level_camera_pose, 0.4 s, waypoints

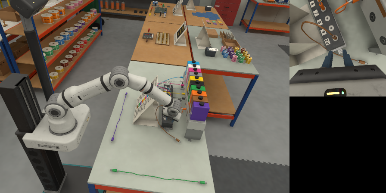R 239 947 953, 5 91 42, 91 13 -40, 30. Base. Camera 1066, 4 62 78, 100 -7 0
R560737488505591542591513460030 B500500500

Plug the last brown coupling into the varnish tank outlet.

R559742481506597522567512427030
